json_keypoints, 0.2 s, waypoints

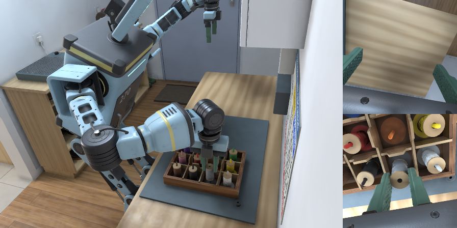R 537 -303 91, 0 -1 -100, 100 2 0, 26. L 401 344 308, 0 0 -100, 0 100 0, 110. Base. Camera 700 -957 751, -33 77 -55, 94 33 -9
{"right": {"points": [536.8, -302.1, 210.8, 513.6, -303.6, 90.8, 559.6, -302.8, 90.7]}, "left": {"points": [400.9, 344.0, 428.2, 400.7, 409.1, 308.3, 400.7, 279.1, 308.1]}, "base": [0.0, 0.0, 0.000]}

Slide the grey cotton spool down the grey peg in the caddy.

{"right": {"points": [535.9, -302.3, 188.8, 517.5, -303.5, 68.7, 555.7, -302.9, 68.9]}, "left": {"points": [399.9, 344.2, 428.8, 399.9, 409.2, 308.8, 400.0, 279.2, 308.8]}, "base": [-0.3, -0.3, 0.000]}
